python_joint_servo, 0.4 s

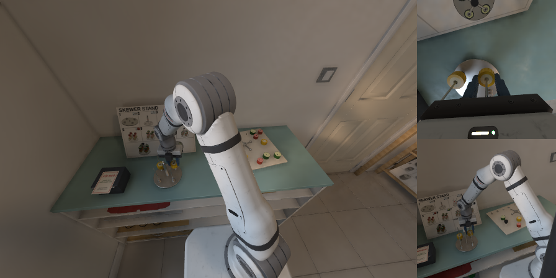R joints -35 29 109 0 42 41, 472 288 64, 0 0 -100, -11 -99 0, 36. Torso joints 455. Base. Camera 6 143 671, 72 -6 -69, -9 -100 0
arm.servo_j([-0.609, 0.505, 1.901, 0.004, 0.738, 0.715])
arm.gripper.move(0.036)
torso.move(0.455)
base.move(0.000, 0.000, 0.000)

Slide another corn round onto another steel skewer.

arm.servo_j([-0.609, 0.517, 1.904, 0.004, 0.720, 0.715])
arm.gripper.move(0.001)
